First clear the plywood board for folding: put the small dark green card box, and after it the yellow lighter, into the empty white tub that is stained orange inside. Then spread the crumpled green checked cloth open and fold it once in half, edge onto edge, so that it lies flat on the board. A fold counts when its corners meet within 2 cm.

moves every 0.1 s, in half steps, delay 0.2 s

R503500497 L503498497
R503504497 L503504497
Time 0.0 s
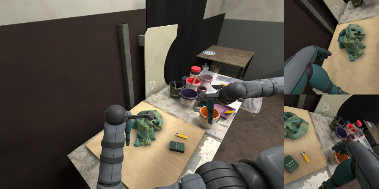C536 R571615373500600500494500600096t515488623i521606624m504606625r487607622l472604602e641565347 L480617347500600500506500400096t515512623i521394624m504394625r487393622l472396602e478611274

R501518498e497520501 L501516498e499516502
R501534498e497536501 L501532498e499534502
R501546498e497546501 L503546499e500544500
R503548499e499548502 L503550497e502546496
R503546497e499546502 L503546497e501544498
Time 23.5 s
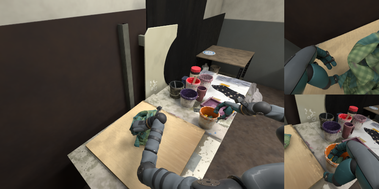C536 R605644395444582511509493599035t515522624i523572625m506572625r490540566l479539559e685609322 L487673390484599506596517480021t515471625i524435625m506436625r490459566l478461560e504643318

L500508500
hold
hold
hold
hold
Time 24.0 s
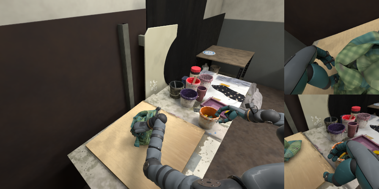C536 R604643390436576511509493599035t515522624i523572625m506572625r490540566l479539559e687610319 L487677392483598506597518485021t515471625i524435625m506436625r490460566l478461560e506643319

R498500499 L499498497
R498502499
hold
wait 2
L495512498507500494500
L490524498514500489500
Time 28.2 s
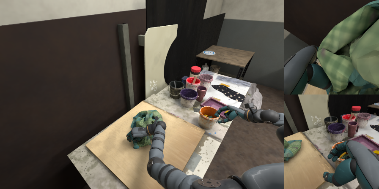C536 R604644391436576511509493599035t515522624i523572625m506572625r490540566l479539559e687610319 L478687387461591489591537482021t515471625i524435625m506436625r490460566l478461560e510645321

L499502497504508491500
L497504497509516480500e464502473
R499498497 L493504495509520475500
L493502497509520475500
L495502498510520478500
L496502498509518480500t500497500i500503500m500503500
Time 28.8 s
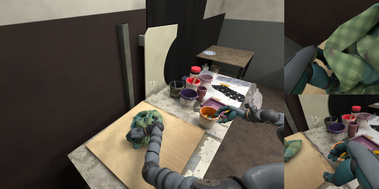C536 R604644390436576511509493599035t515522624i523572625m506572625r490540566l479539559e686610319 L478688387473596498593525473021t515471625i524435625m506436625r490460566l478461560e501645313

L501500498506510487500t500496499i500502499m500502499r500500499l500500499
L506500496t500491498i499504499m500504499r500500498l501500498
L507500494t500496500i500505500m500504500r500499500l501500500
L507500494500500500500t500498500i500501500m500501500l501500500
L508500497t500502501i500500501m500500501r500500501l500500501
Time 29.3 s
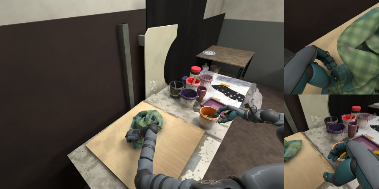C536 R604644391436576511509493599035t515522624i523572625m506572625r490540566l479539559e686610319 L479689387485599505592516465010t515464623i523439625m506440625r490460565l479461559e497645308

L508500497t500497500i500504500m500504500
L506498496i500504500
Lt500496500i500506500m500505500
Lt500496500i500505500m500505500
Li500505500m500505500
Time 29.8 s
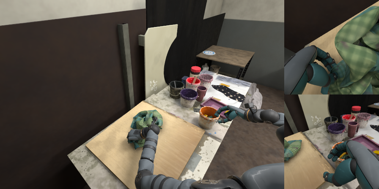C536 R604644391436576511509493599035t515522624i523572625m506572625r490540566l479539559e686610319 L480689387485599505592516465004t515463624i524443625m506444625r490460566l479461560e498646308

Lt500496500i500506500m500505500
L499496497t500495500i500506499m500506499
L497482497t500494500i500506499m500506499
L494470493t500494499i499503499m500503498
L492464492t500488496i498506498m499506497r500500499l500500499
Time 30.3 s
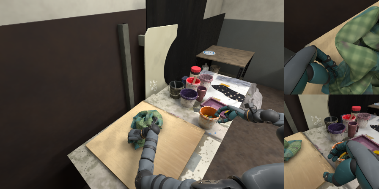C536 R604644391436576511509493599035t515522624i523572625m506572625r490540566l479539559e686610319 L480688386485599505592516465000t515461625i525449626m506449626r490460566l479461560e497646308

L492460492502504501500t501480493i497509497m499510495r500500497l500500497
L497452492504510506500t502477491i497510496m499511494l501500497
L501448492505516509500r500500497
L501450492505518509500r500500497l501499497
L501460492503514508500m499510495
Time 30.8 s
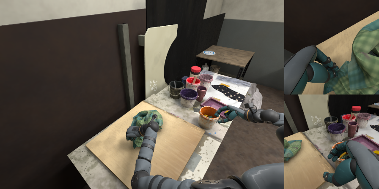C536 R604644391436576511509493599035t515522624i523572625m506572625r490540566l479539559e686610319 L478677385482598508590519460000t516460626i525451625m507450626r491460563l479461557e492643305

L502478496502508505500r500500497
L501492498r499500497l500500498
Ll500500498
Lr500499497l500500498
Lr500499498l500499498
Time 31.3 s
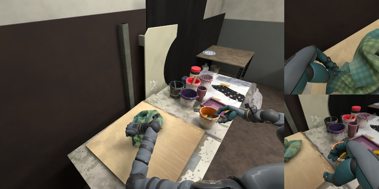C536 R604644391436576511509493599035t515522624i523572625m506572625r490540566l479539559e686610319 L478670384479597512585525453000t517460625i525451625m508450626r490460559l479460554e490641303

hold
Lr499499499
Ll500499499
L501498498r500498499
L508474497501504503500e491488505
L519444497503510503500
L525418498505516504500
L530404496506520507500
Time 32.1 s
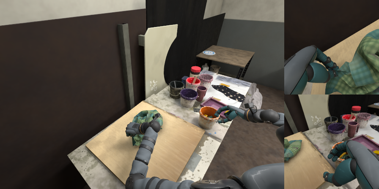C536 R604644391436576511509494599035t515522624i523572625m506572625r490540566l479539559e686611319 L479666384478597513583526451000t517460625i525451625m508450626r490458556l478458551e488639303

L533398495506520507500
L532396497506520507500
L532396497506520507500
L533398495506520507500e497464527
L535398496508520508500e500462530
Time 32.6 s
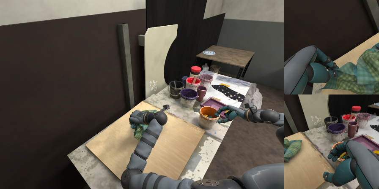C536 R604644391436576511509493599035t515522624i523572625m506572625r490540566l479539559e686610319 L488639384475594523571534439000t517460625i525451625m508450626r490457556l478458551e486632307

L536398494508520508500e504462535
L536398494506520507500
L536398492507518505500
L537400490508516506500
L539400491509514504500e509434534
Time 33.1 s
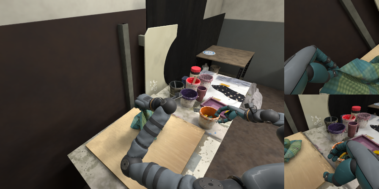C536 R604644391436576511509493599035t515522624i523572625m506572625r490540566l479539559e686610319 L498608384474590534555543428000t517460625i525451625m508450626r490457556l478458551e487620317

L539400491509512504500e493412516
L538400488511512505500e494406508
L541400487512512503500e504412506
L541400485510514502500e514418508
L541400487509514504500e523428512
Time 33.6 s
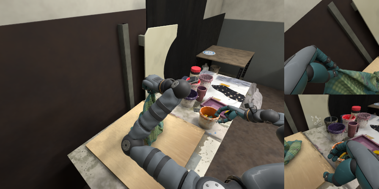C536 R604644391436576511509493599035t515522624i523572625m506572625r490540566l479539559e686611319 L508584382474586544545551427000t516460625i525452625m508450626r490457556l478458551e488598322

L542400488511514505500e526430509
L542400488511514505500e522422494
L541400485511514505500e521418483
L541400485512512503500e521420477
L541400487512512503500e528426477
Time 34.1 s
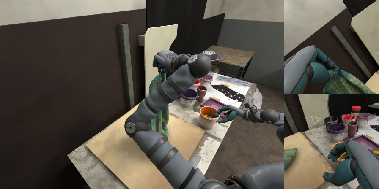C536 R604644391436576511509494599035t515522624i523572625m506572625r490540566l479539559e686610319 L521553380477580555532560426000t516460625i525452625m508450626r490457556l478458551e494576322

L541400487509514504500e537438486
L541402487509514504500e546446494
L539404486512512503500e549450493
L538406488512512503500
L529426489509510504500
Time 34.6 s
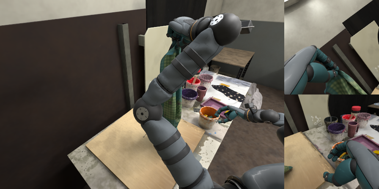C536 R604644391436576511509493599035t515522624i523572625m506572625r490540566l479539559e686610319 L531529378481575563522566428000t516460625i525452625m508450626r490457556l478458551e505558318

L519450491507506503500
L509474495
L501492498502502501500
hold
L497500497
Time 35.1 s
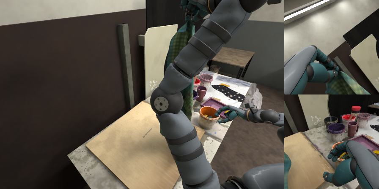C536 R604644391436576511509493599035t515522624i523572625m506572625r490540566l479539559e686610319 L538514376483571569516570431000t516460625i525452625m508450626r490457556l478458551e513552316

hold
hold
hold
L498500495
hold
